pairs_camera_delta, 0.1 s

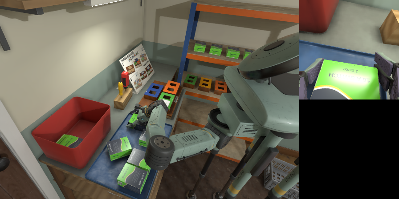R -124 129 1067, -76 35 55, 21 -67 71, 98. Base. Camera 788, 6 -80 -60

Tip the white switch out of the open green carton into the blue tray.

position x=+5 y=+3 z=+1 rotation rx=-8.3 ry=+7.0 rz=+0.6 | base forward=+0 left=+0 turn_left=+0.0
